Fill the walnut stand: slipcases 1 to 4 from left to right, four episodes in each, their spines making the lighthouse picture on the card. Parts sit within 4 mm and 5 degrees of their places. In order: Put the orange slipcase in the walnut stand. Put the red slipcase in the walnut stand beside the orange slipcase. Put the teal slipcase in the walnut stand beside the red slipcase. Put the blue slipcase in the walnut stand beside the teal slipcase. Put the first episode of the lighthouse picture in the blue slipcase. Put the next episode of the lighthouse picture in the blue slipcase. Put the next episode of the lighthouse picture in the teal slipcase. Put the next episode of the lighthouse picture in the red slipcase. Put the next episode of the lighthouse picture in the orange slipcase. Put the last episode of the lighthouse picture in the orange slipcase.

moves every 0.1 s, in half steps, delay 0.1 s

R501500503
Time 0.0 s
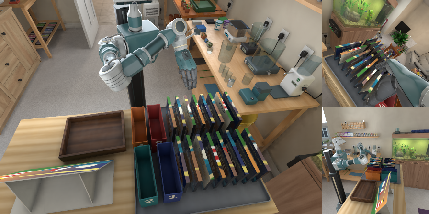C549 R534625407501600500546499411096t515488623i521606624m504606625r487607622l472604602e459603383

R501496503
R501490503e500492500
R500480504e500480500
R500470504e500470500
R500460504e500462500
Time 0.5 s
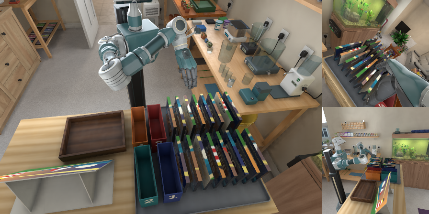C549 R534623407501600500546500411096t515488623i521606624m504606625r487607622l472604602e459601383

R501450503e500454500
R501442503e500448500
R501444503e500448500
R501448503e500450500
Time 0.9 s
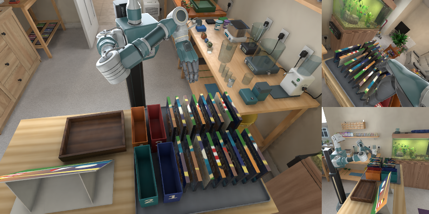C549 R534614407501600500546500411096t515488623i521606624m504606625r487607622l472604602e459592383

R501452503e500454500
R501454503e500454500
R500452504e500454500
R500452504e500454500
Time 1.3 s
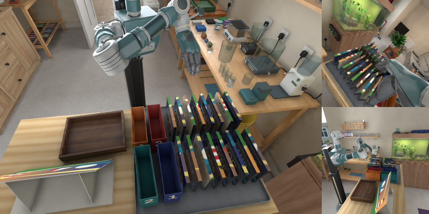C549 R534604407501600500546500411096t515488623i521606624m504606625r487607622l472604602e459582383

R500454504e500456500
R501454503e500456500
R501456503e498456499
R501454503e500456500
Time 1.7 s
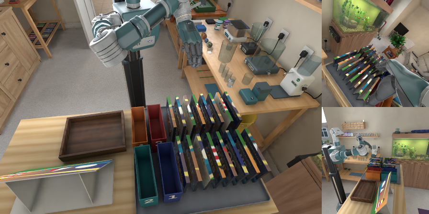C549 R534594407501600500546500411096t515488623i521606624m504606625r487607622l472604602e459573383

R500454504e500456500
R500456504e500458500
R500458504e500458500
R501458503e500458500
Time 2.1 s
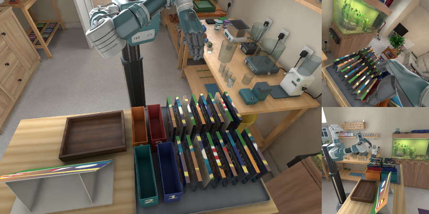C549 R534585407501600500546500411096t515488623i521606624m504606625r487607622l472604602e459564383

R501456503e500458500
R501456503e500460500
R501460503e500460500
R500458504e500458500
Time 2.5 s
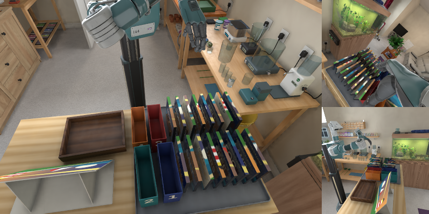C549 R534577407501600500546500411096t515488623i521606624m504606625r487607622l472604602e459556383

R500458504e500458500
R500458504e500460500
R503466503e499464497
R503476503e499472497
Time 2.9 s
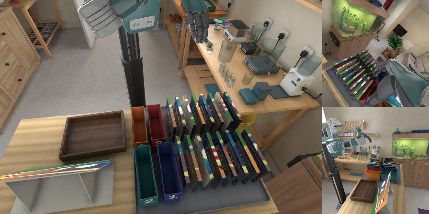C549 R534568407501600500546500411096t515488623i521606624m504606625r487607622l472604602e459547383

R501488503
hold
hold
hold
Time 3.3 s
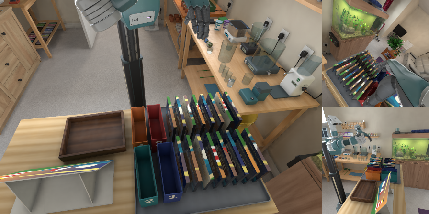C549 R534565407501600500546500411096t515488623i521606624m504606625r487607622l472604602e458543382

hold
hold
B499503500
B498510498
R502498505 B495522496
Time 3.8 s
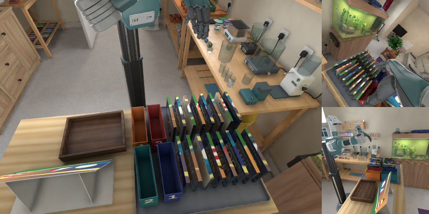C549 R534565407501600500546500411096t515488623i521606624m504606625r487607622l472604602e459543383

B492534495
B490544494
B488552492
B487558491
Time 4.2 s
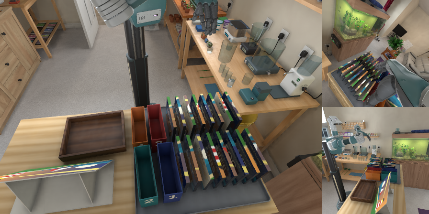C549 R544565415501600500545500411096t515488623i521606624m504606625r487607622l472604602e467543391

B486563490
B485565490
B485565489
B486563490
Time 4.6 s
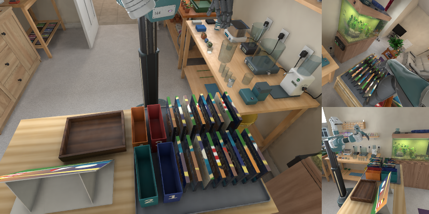C549 R562565430501600500542500409096t515488623i521606624m504606625r487607622l472604602e483543407

B487559491
B488553492
B489546493
B492537494
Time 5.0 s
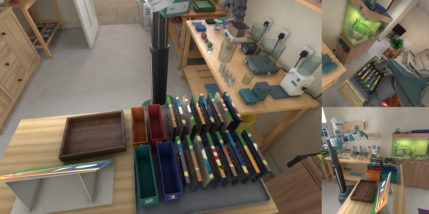C549 R579565443501600500540500408096t515488623i521606624m504606625r487607622l472604602e499543422

B494526496
B497515498
hold
hold
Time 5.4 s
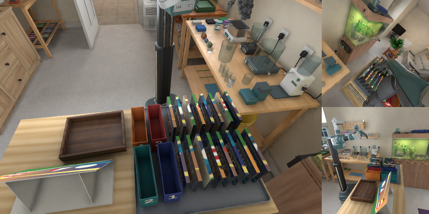C549 R586565448501600500539500408096t515488623i521606624m504606625r487607622l472604602e508543429

hold
hold
hold
hold
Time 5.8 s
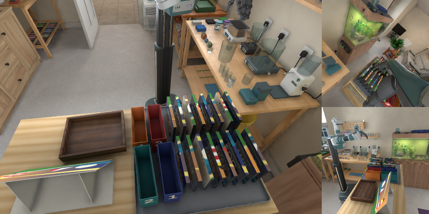C549 R585565447501600500539500408096t515488623i521606624m504606625r487607622l472604602e508543429

hold
hold
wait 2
Ri501500500r500494501l500499500
Ri502500500m501500500r500467498l502482507
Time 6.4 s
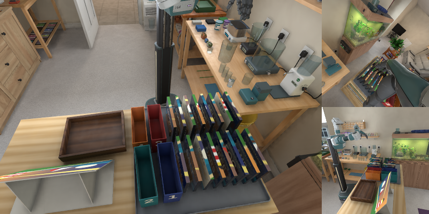C549 R585565447501600500539500408096t515488623i521606624m504606625r487607622l472604602e508543429

Rm502500500r502438474l505451500
Ri502500500m502500500r502445453l507438474
Rr503470452l505457455
Rl503484459
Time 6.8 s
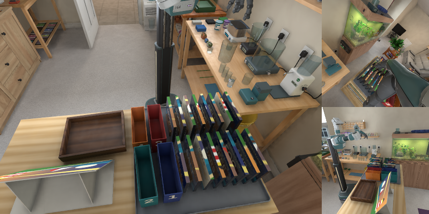C549 R585565448501600500539500408096t515488623i523605624m506606625r489546597l476554601e508543429

Rl500499480
hold
R493506497t500505501i500492501m500495500r500501496l500501498e486494499
R477520482500502500500t500510501i500486501m500489500e455490493
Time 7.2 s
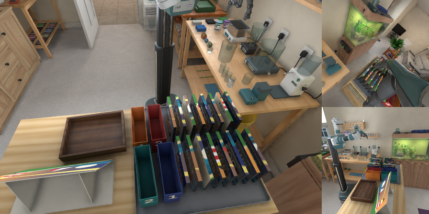C549 R585565448501600500539500408096t515488623i524605624m506606625r490539570l478538561e508543429

R453538462502512501500t500511501i500486500m500488500e423474493
R430556443504526501500t500513500i500489500m500488500e400462497
R414566430506538502500t500513500i500488500m500488500l501500500e396456507
R409572426506548502500t500513500i500487500m500488500e405476506
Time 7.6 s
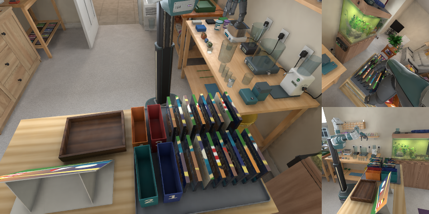C549 R577572440501600501531501405076t515500624i524589625m506593625r490541566l478539560e495538429

R409572426506554500500t500513500i500488500m500488500e419506503
R411574426508556501500t500511500i500488500m500488500e431536496
R410574424508556501500t500510500i500488500m500488500
R410574424506556500500t500509500i500489500m500488500
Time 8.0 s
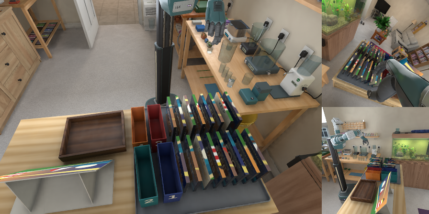C549 R558587425502600506497506400044t515516624i524574625m506578625r490541566l479539560e477538429

R409572426506556500500t500509500i500494500m500489500
R408572427506556500500t500510500i500496500m500495500
R409574426507556498500t500503500m500496500
R409574426505554498500t500504500
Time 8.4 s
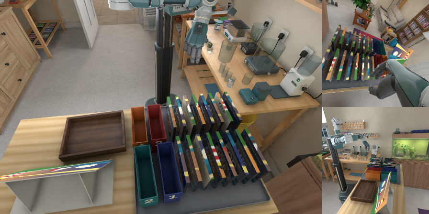C549 R540602409506599511459512410021t515527624i524563626m506564625r490541566l479539560e465548430

R407574425503554497500t500503499i499498499m500497499l500500499
R406572427504556495500t500501500i499500500m500499500l500499500
R408574427504556495500t500501500i500501500l500499500
R408572427504556495500l501500500
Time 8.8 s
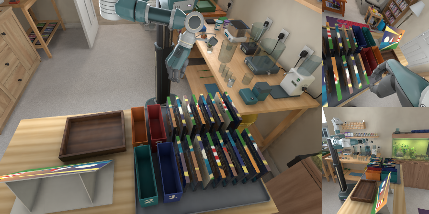C549 R521617394513598512429518432015t515531624i523561625m506562625r490540566l479539559e455556432

R409572426502554494500e488526504
R408572427502556494500
R410570428500552494500
R411570431500542496500
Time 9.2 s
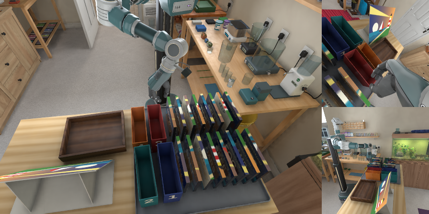C549 R503632378521597508409523465016t515531624i524563625m506562626r490541566l479539559e452562434

R420562436499530497500
R438550450
R461532468498506499500
R484512487
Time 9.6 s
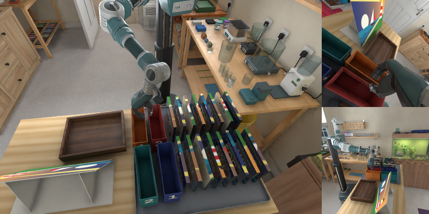C549 R487645364526597504404526487016t515531624i524563625m506562626r490541566l479539559e454569433

hold
hold
hold
hold
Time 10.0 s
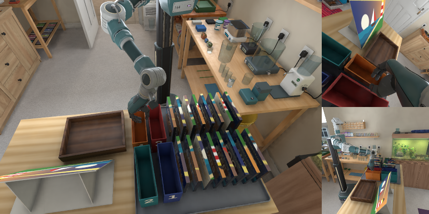C549 R484647362526597503404526487016t515531624i524563625m506562626r490541566l479539559e454569433

R502498505
hold
R502496505
hold
hold
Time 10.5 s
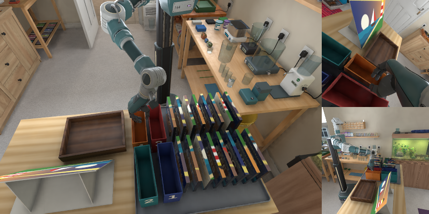C549 R484647363526597503404526487016t515531624i524563625m506562626r490541566l479539559e454569433

hold
R501500503
R503504499
R504506495501500498500
R504506495
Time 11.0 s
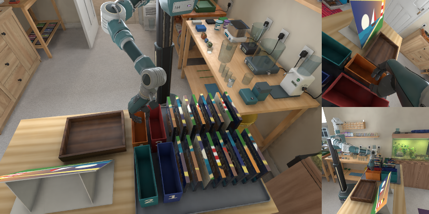C549 R485647362526597503404526487016t515531624i524563625m506562626r490541566l479539559e455570433

R503508497
R502510501
R501510503
R500510504
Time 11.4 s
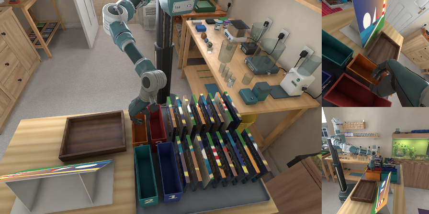C549 R485649361527596504405527487016t515531624i524563625m506562626r490541566l479539559e456571432

R500510504
R502510505
R503510503
R501510503
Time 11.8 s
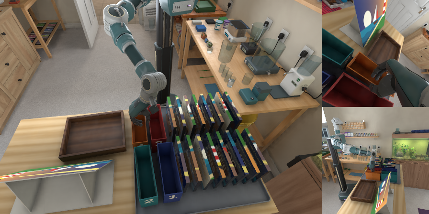C549 R485652361527596504405527487016t515531624i524563625m506562626r490541566l479539559e457572432

R501510503
R500510504
R500510504499500502500
R499508504498500506500
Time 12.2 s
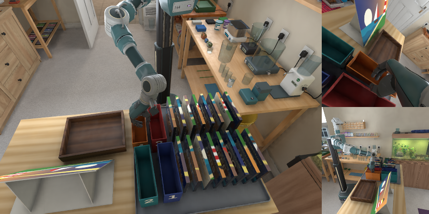C549 R485654361527596504405527487015t515532624i524563625m506562626r490541566l479539559e458573432

R497506503497500507500
R497504503499500508500
R497502503500500506500
hold
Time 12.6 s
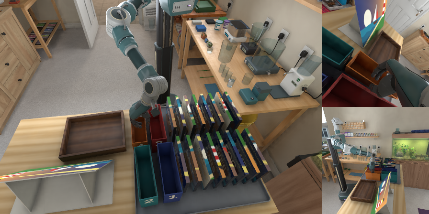C549 R484656361522598503403522487017t515531624i524563625m506562626r490541566l479539559e459574432

R499498502499500502500
hold
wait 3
Ri500495500m500495500
hold
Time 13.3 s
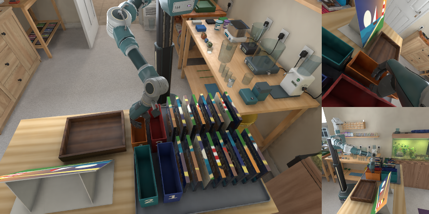C549 R484656361521598503403521487016t515531624i524563625m506562626r490541566l479539559e460574432

Ri500495500m500494500
Ri500495500m500494500
Ri500495500m500494500
Ri500494500m500495500
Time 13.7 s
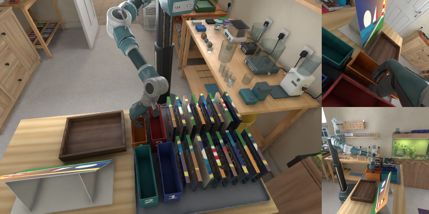C549 R484656361521598503403521487009t515531624i524556626m506554626r490541566l479539559e460574432

Rt500504499i500499499m500499499
Rt501513497i499496498m500496497r500500498l500500499
Rt502523492i498492496m499492494r500500497l500500497
Rt503527488i497489494m499489493
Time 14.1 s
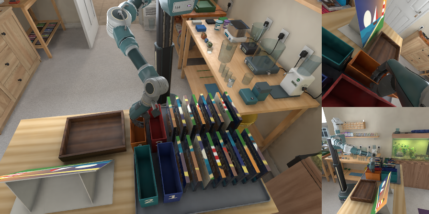C549 R484656361521598503403521487000t515536623i523551624m506551624r490541565l479539559e460574432

Rt503524489i497490495m499489493r500500497l501500497
Rt503524489i497489495m500488493r500500497
R500496504499500508500l501501498
R500494504496500520500t503523490r500500497l500500498
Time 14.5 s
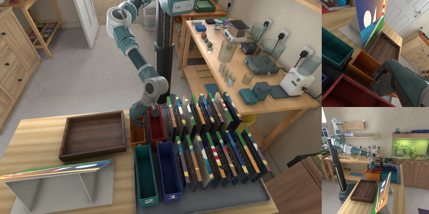C549 R484656361521598503403521487000t515538623i523551624m504550624r490540562l479539555e460574432

R502488505495500530500l500500498
R505484504494500536500
R509478504494500538500r500501497l500501498
R516474504494500538500
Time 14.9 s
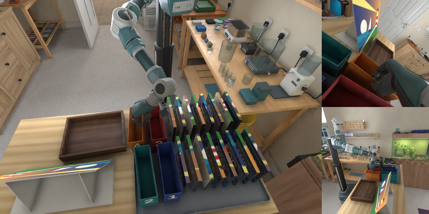C549 R483654361500600500401500486000t515538623i523551624m503550624r490540559l479539553e465574430

R517462505494500536500i497487494m502488493
R517450507495500535500
R498446510495500524500t502522490r500501499l500501499
R465450518497500512500
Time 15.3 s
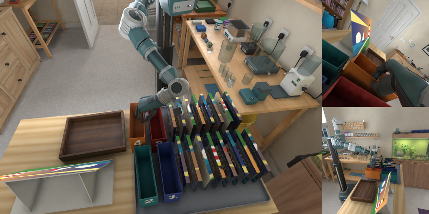C549 R485646361476597496404475487000t516539623i524551625m508550624r490541557l478540552e474573427

R422464523499500504500
R392480529499498502500m497488493r500502499l500501500
R377494525499498502500
R375498513499498502500
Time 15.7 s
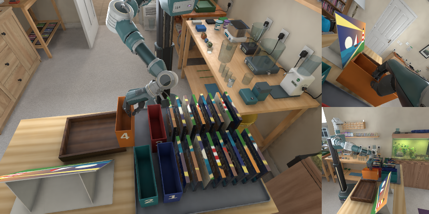C549 R469640366473596494405472486000t515539623i524551625m505551624r490543556l478542551e462567430

R375496501499498504500m501486492
R376496494497496503500
R374496492
R371496488497496501500
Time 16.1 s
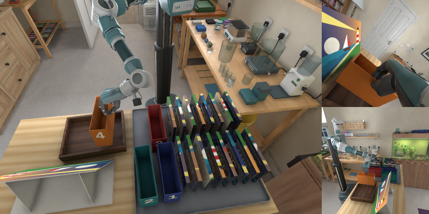C549 R443640365471596493406471485000t515539623i524551625m504551625r490543556l478542551e446565437

R374496487
R378496487497496503500
R395496489
R419496492
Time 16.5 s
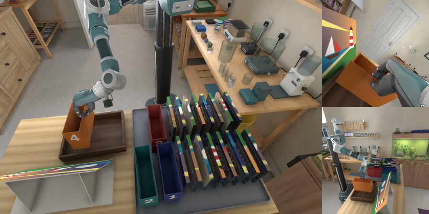C549 R418641362471595491406470483000t515539623i524551625m504550625r490543556l478542551e437565443

R450496496t502521491i496486493
hold
R497496503
hold
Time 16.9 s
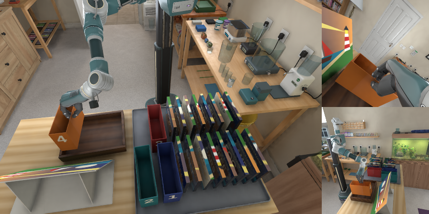C549 R409640361471595491406469483000t515539623i524551625m504550625r490543556l478542551e435566445

hold
R497504501497498501500
R494510500497494501500
R492510499
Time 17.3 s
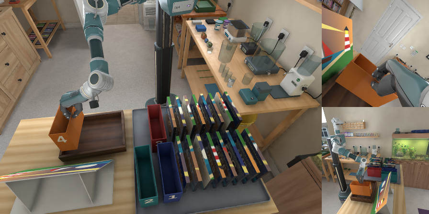C549 R408641360470595489407469482000t515539623i524551625m504550625r490543556l478542551e435566445

R494506500500496500500
R497510503
R499514508
R499514513
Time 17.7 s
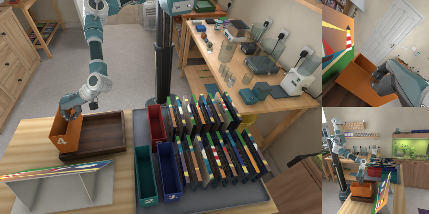C549 R407644360471595489407469480000t515539623i524551625m504550625r490543556l478542551e435567445

R501510513t501521491i496485493m501486491
R501512509
R501516503502500501500
R498524495506500502500
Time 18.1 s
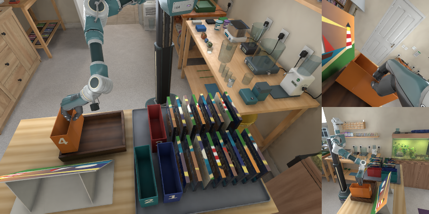C549 R407647361471595489407469480000t514539623i520551625m505550625r490543556l478542551e435569445

R494528489509500504500
R499526491507500503500
R506518496504500501500
R507508503502500501500
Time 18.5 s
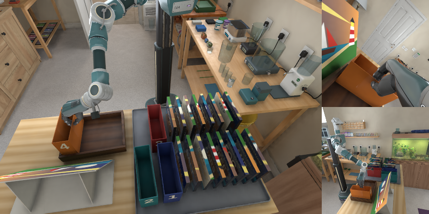C549 R406653359470595494407469478000t514539623i520551625m505550625r490543556l478542551e441573442

R504504506
hold
R501498503
Rt501520492i500486493m500486491
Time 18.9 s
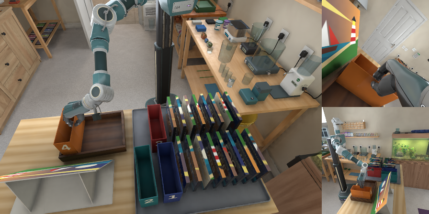C549 R406654359469595494408469478000t514538623i520551625m505550625r490543556l478542551e442574441

hold
hold
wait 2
R502494507
hold
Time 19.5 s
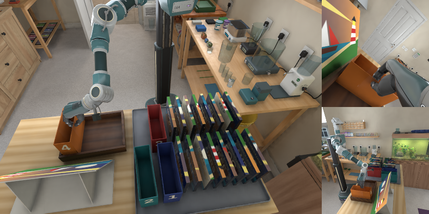C549 R406655359469595494408469478000t514538623i519551624m506550624r490543556l478542551e442575441

hold
hold
R500500504t500516494i501489495m499490494
Rt500506498i500496498m500497498
R500498504t500499500i499501500m499500500
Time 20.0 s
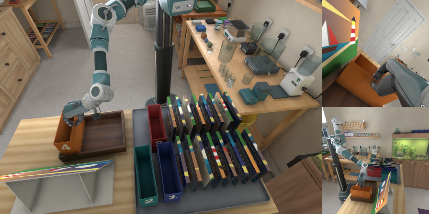C549 R406654359469595494408469478000t514538623i520551624m507550624r490543556l478542551e442574441

R500492504i499501500m499501500
R500484504t500498500i499502500m500502500
R502474505t500498500i499502500
R503464503t500495500i499506500m500507500r500499501l500499501
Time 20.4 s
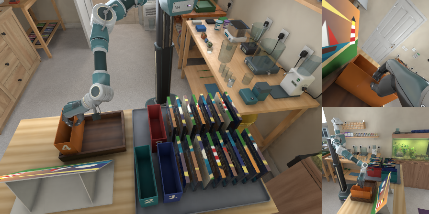C549 R406654359469595494408469478002t514535623i520553625m507552625r490543556l478542551e442574441

R507458505t500494500i502508500m500509500r500499502l500500503
R524458505t501497501i502507501r500498506l500499504
R549464506501500498500t501500501i503504501r500499504l501498506
R584476509501502492500i503502501m500502501r500498506
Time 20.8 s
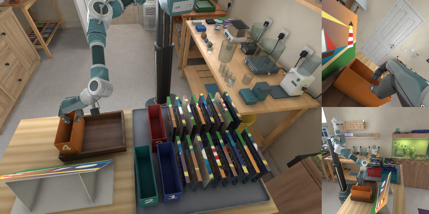C549 R408646359469595494408469478015t514530624i520560625m507560625r490542558l478542553e438570443

R612488511503502488500r500499505l500500502
R627496511502504484500l500500502
R629498512502504484500e535490475
R627498511503504482500l501499502e537494476
